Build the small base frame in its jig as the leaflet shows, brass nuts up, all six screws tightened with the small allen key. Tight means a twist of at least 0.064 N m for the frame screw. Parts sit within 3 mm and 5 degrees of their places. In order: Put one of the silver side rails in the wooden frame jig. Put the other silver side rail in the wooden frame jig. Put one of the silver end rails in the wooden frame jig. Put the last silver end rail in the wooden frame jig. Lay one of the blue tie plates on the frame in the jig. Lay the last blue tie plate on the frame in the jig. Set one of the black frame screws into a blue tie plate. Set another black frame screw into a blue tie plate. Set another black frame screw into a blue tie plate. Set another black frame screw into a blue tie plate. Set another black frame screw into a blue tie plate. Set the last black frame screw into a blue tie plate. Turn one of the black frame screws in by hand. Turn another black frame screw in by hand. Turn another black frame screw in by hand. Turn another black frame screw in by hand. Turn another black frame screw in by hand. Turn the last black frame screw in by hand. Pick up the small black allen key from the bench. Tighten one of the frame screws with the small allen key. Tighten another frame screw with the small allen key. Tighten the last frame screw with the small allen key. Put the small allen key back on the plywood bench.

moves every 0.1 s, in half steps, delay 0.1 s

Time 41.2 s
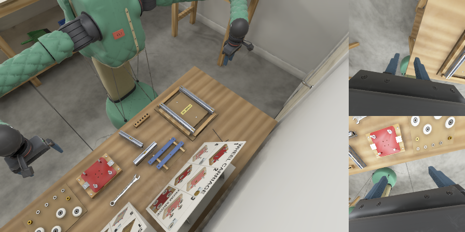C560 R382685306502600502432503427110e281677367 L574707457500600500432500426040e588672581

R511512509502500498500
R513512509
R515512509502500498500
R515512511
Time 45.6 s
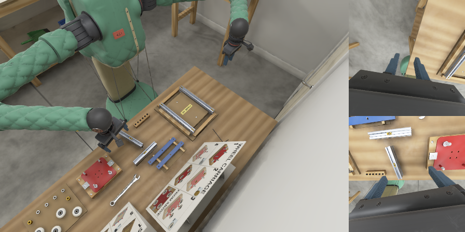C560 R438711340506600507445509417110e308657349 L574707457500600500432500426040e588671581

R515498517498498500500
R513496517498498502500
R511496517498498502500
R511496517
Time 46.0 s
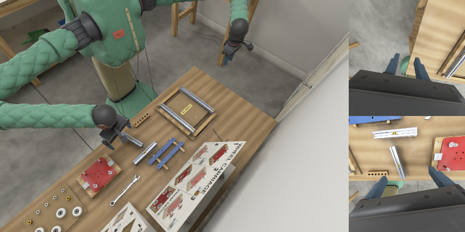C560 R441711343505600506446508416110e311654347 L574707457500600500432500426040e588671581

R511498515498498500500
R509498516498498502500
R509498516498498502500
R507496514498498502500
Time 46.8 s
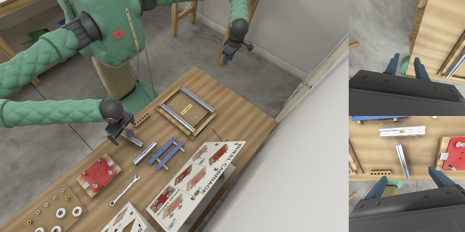C560 R444711347502600504447504415110e316651345 L574707457500600500432500426040e588671581

R505496510
R503496510498498500500
R503496510
R502496508498500502500
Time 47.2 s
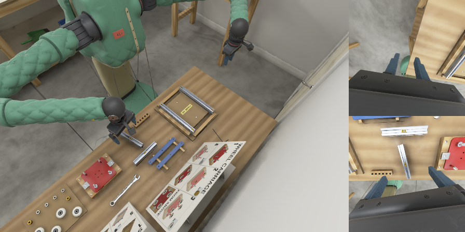C560 R445711349502600502448503414110e317650345 L574707457500600500432500426040e588671581

R500496506
R500498506
R500498508498500500500
hold
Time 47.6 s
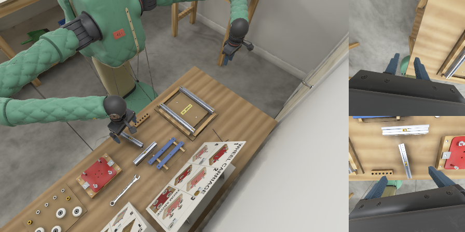C560 R446711350501600501448502415110e318649345 L574707457500600500432500426040e588671581

R500496506
R500496506498500502500
hold
R500496504
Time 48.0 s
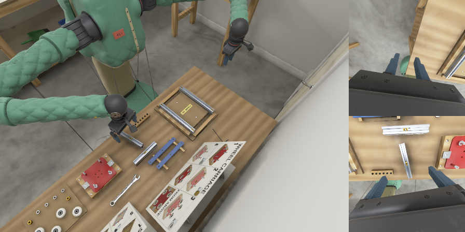C560 R446711351500600500448500415110e319648344 L574707457500600500432500426040e588671581

R500496504
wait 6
R498496504
R496494504
R498494504
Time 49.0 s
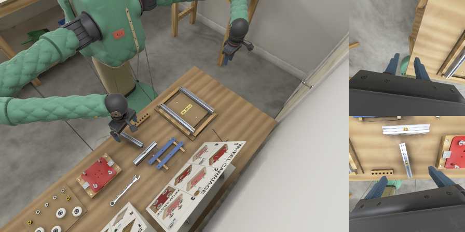C560 R446711351500600500448500415110e320648344 L574707457500600500432500426040e588671581

hold
hold
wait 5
R498496502
R496496500
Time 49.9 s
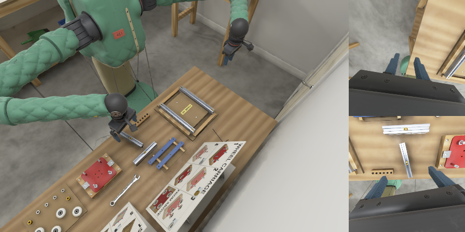C560 R446711351500600500448500415110e319648344 L574707457500600500432500426040e588671581

R496496500
R494496500
R494494498498502500500
R492494496e506490500
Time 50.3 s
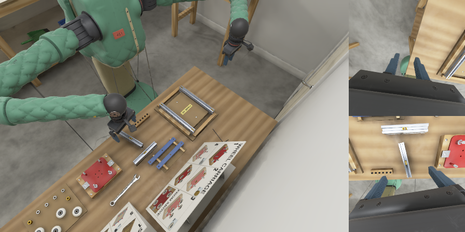C560 R445711351500600500448500415110e319648345 L574707457500600500432500426040e588671581

R490494497e506486502
R490494497500502500500
R488494495498504502500
R486494493
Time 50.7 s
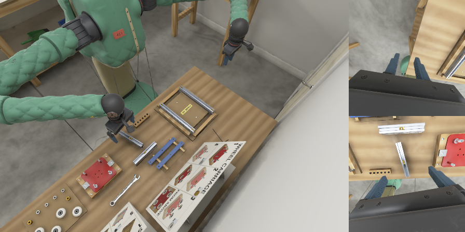C560 R443710349500600499446499416110e317647346 L574707457500600500432500426040e588671581

R486492493498504500500e498492502
R484492493e496488504
R484492493498504500500e496488504
R481492491e496492504
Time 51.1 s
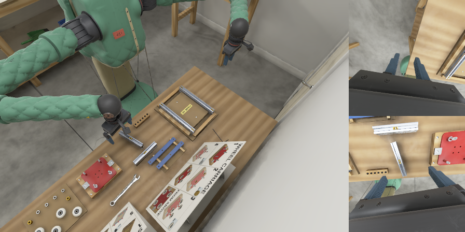C560 R440709347499600498444498417110e314647347 L574707457500600500432500426040e588671581

R481492491498504502500e496494502
R479492491498504502500e496490504
R479494491498506500500e496494504
R477492489498506500500e490494507
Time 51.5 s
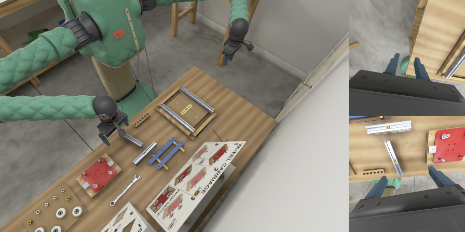C560 R436708345498600497442497419110e311647349 L574707457500600500432500426040e588671581

R477492491e490490507
R475492491500504500500e494494506
R477492491500506500500e490492507
R475494489498506500500e492496506
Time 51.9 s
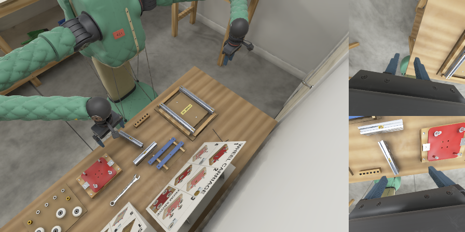C560 R431707342499600497439497421110e306648351 L574707457500600500432500426040e588671581

R475494491498506500500e492498506
R475496491500506500500e490496507
R475496491500506500500e492496506
R476496493500506500500e492498506
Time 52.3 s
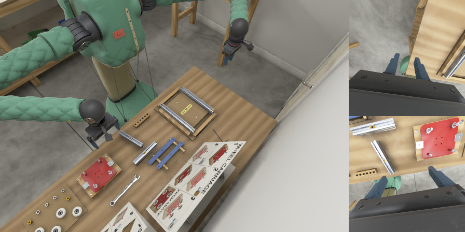C560 R426707340499600497436497424110e301649354 L574707457500600500432500426040e588671581

R476496495500506500500e492498506
R478496495e490496507
R478498495500504500500e492496506
R478500495500506500500e490498507
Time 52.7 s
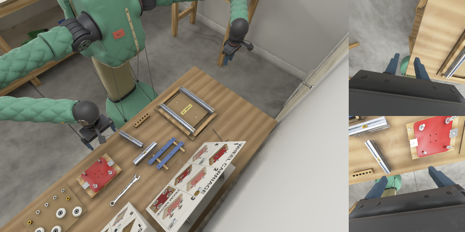C560 R421707338499600497433497426110e297652356 L574707457500600500432500426040e588671581

R480500495500506498500e492498506
R480502497502504498500e492498506
R480502499502504500500e494500504
R482502499502504500500e492498504
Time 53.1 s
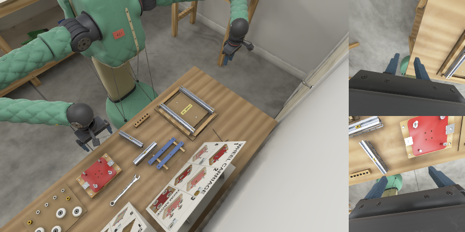C560 R417708337500600498430499428110e293657358 L574707457500600500432500426040e588671581

R484504501502504498500e496498504
R486504501e494496504
R486504503502502498500e494498504
R488506505e496504502
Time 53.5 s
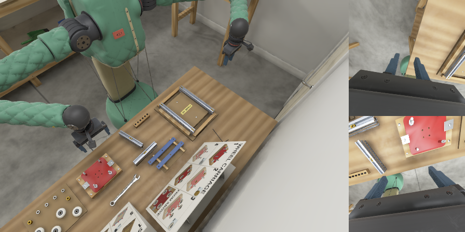C560 R414709336501600499429500430110e290663360 L574707457500600500432500426040e588671581

R488506505502502498500e498504502
R490508505504502500500e498502500
R492504506e496446504
R492510508502502498500e498462504
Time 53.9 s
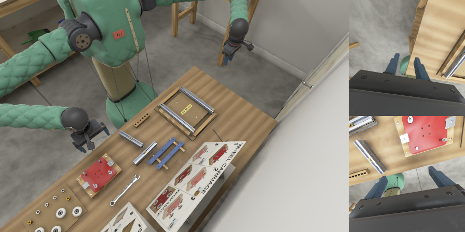C560 R414711336502600502428503431110e289670360 L574707457500600500432500426040e588671581

R494502506502502498500e498486502
R495508510504500498500e502534496
R497510510504498498500e502546496
R498508508502498496500e506536494
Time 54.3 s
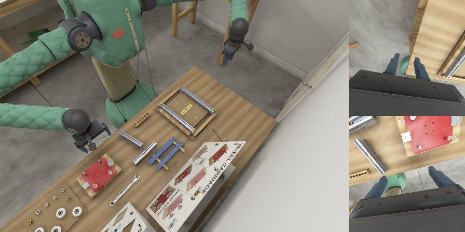C560 R415714337504600504427505431110e289669360 L574707457500600500432500426040e588671581

R503506510
R505506512502498498500e513546489
R509506514e517522487
R509500512502496498500e517520489
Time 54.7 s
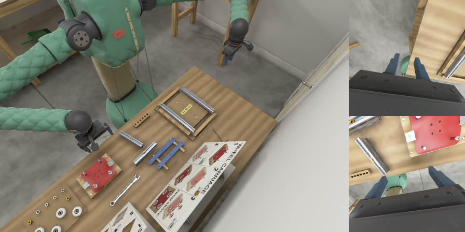C560 R416715338505600505428507431110e290676359 L574707457500600500432500426040e588671581

R517504515e527552483
R519500511502496498500e531544480
R519502511500496498500e529540482
R519500511500496500500e533538480
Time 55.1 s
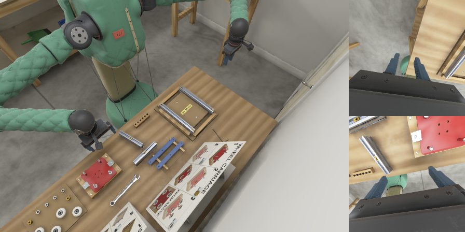C560 R420717340506600507430509429110e292678358 L574707457500600500432500426040e588671581

R521500513500496500500e533536480
R521498513500494498500e531532482
R521498513e533528482
R521496513500496500500e535522480
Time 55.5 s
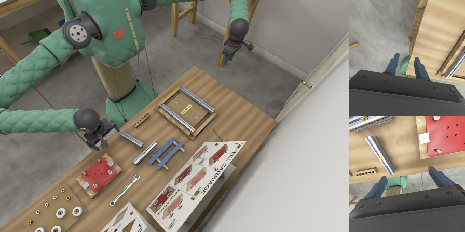C560 R424717342506600507433510426110e297682355 L574707457500600500432500426040e588671581

R523494513500494500500e533524480
R523494513500494500500e535518480
R521496511500494500500e533516482
R521494511498496500500e533512482
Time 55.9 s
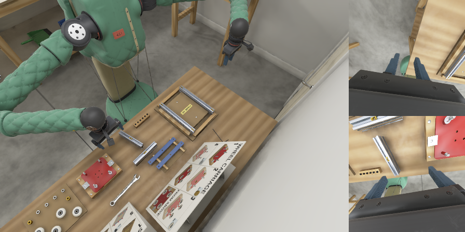C560 R429717344506600508436510424110e301684352 L574707457500600500432500426040e588671581

R521494513498496500500e533514482
R521492511498494502500e535512480
R519490511498494502500e533510482
R519490511498496500500e531504484
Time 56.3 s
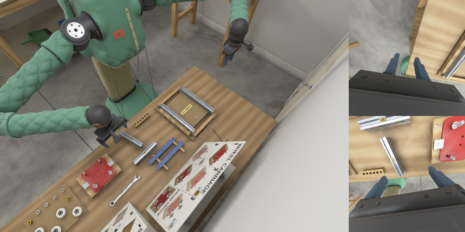C560 R434716346505600507439508421110e306685349 L574707457500600500432500426040e588671581

R519492511498496500500e529504484
R517492511498494502500e533502482
R517490509498494502500e529504484
R517490509498496500500e531504486
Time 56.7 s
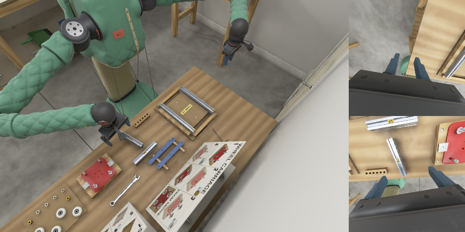C560 R437715348503600506442507419110e311684347 L574707457500600500432500426040e588671581

R515492509498496500500e531498486
R513492509496496502500e529498486
R512488507e527496487
R513490509498498500500e525496489
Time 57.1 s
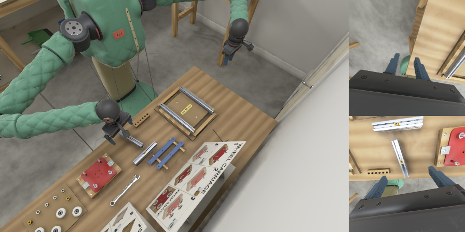C560 R441713349502600504444505417110e315683344 L574706457500600500432500426040e588671581

R511492509498496502500e527500489
R510490507498496502500e525498489
R508492506498496500500e524498491
R508494506498498500500e524502491
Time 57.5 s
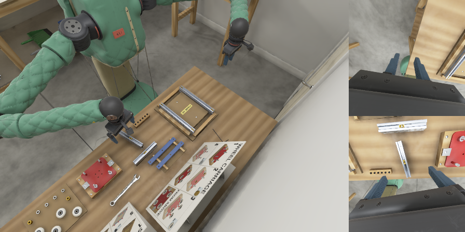C560 R443713350501600503446503416110e318681343 L574707457500600500432500426040e588670581

R508490506498498502500e519496489
R506492506498498502500
R504492506498498500500
R504492506498498500500
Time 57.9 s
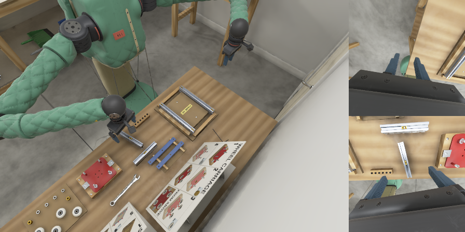C560 R445711351500600502447502415110e320680342 L574707457500600500432500426040e588672581

R504494504
R504494504498500500500e516496495
R502496504498500500500e514494495
hold
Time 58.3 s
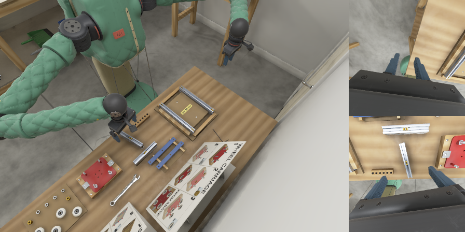C560 R446710351500600500448500415110e322680341 L574706457500600500432500426040e588671581

R500498504
hold
hold
hold
R498506502500500500460
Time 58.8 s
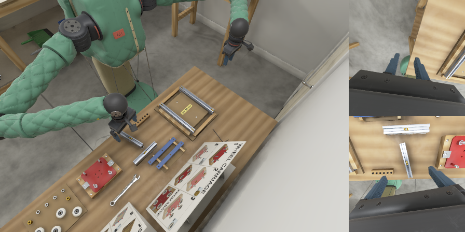C560 R446711351500600500448500415110e322679341 L574707457500600500432500426040e588671581

R498516502500500500460
R500526502500500500460
R500532502500498500460
R498530502500498500466
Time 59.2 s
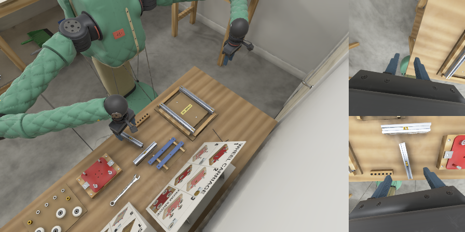C560 R446714351500600500448500415074e321680341 L574707457500600500432500426040e588671581

R498522504
R498514504
R500508502
R500502502
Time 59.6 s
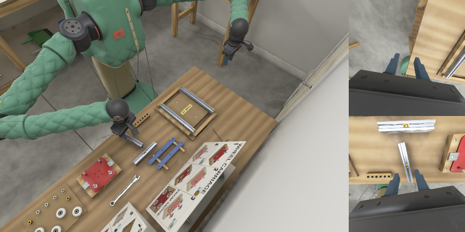C560 R446720351500600500449500414040e321681342 L574707457500600500432500426040e588671581

R500500502
hold
hold
hold
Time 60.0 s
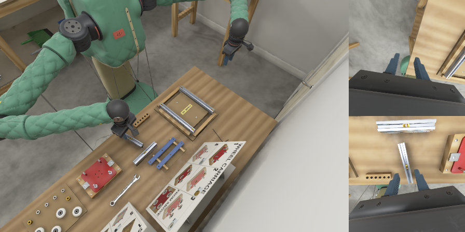C560 R446721351500600500449500414040e320681342 L574707457500600500432500426040e588671581

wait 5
R496504504
R492512506
R490522509498502502500
R492524506
R494520504
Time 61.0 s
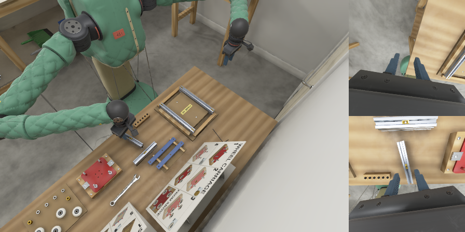C560 R444724352500600500448500414040e319682342 L574707457500600500432500426040e588671581

R496512502
hold
hold
hold
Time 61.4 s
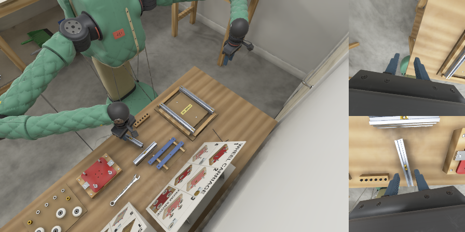C560 R444727352499600500448499415040e319683343 L574707457500600500432500426040e588671581

R500506504
R500516504
R500528502
R500536502
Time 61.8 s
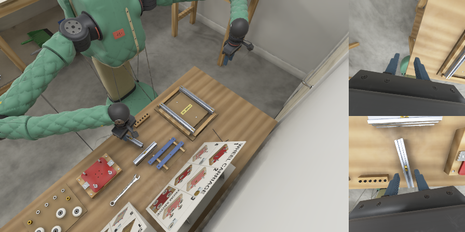C560 R444730352499600500448499415040e319683343 L574707457500600500432500426040e588671581

R500532502
R500520502
R498510502
hold
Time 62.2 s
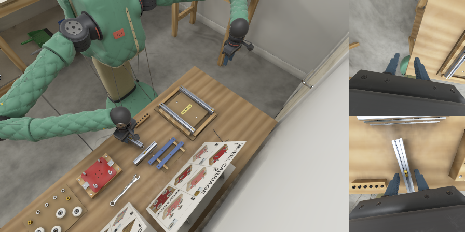C560 R444736352499600500448499415040e319685343 L574707457500600500432500426040e588671581

hold
R500496502500500500472
hold
hold
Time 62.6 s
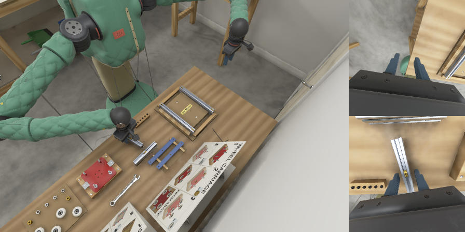C560 R444737352499600500448499415038e318685343 L574707457500600500432500426040e588671581

hold
hold
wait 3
R500482502
R500462502
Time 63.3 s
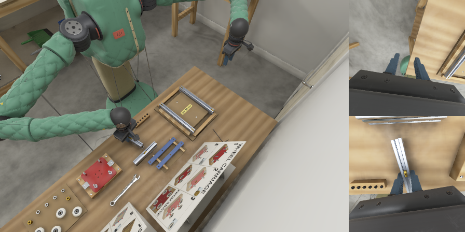C560 R444736352499600500448499415020e318685343 L574707457500600500432500426040e588671581

R500436502e512486493
R500420504e514478491
R500428504e516484491
R500452504
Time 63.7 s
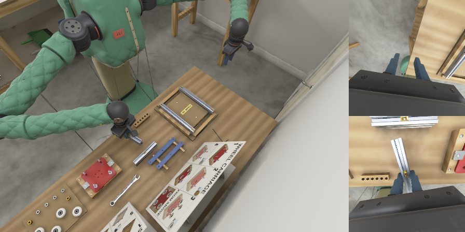C560 R444724352499600500448499415020e319682343 L574707457500600500432500426040e588671581

R500474502
hold
hold
R498496502
R500494504
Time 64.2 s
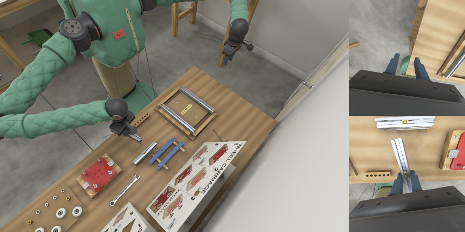C560 R444719352499600500448499415020e320680342 L574707457500600500432500426040e588671581

R507494510500494498500
R515494521500488498500
R530490538500476500500
R545488556500464500500
